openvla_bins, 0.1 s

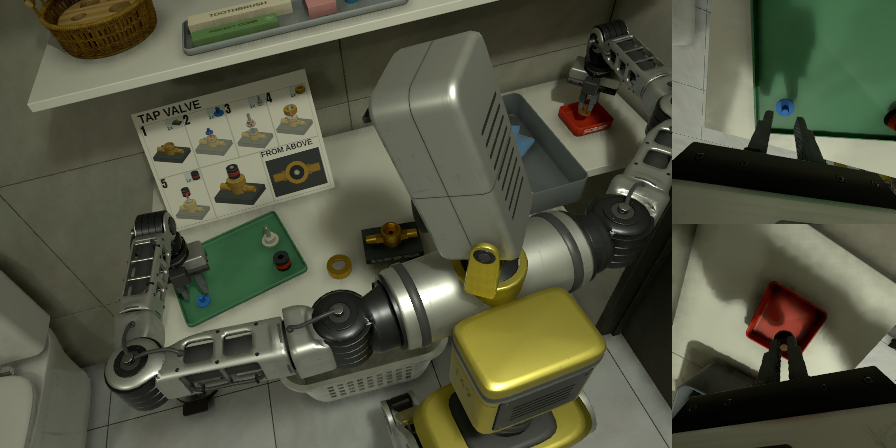R 630 -301 1273, 19 50 85, 82 40 -42, 11. L -303 141 1089, 14 63 76, 94 -32 10, 30. Base. Camera 931, -14 -64 -76

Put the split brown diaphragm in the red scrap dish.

129 128 131 128 128 128 17 129 129 130 128 128 128 70 128 128 128
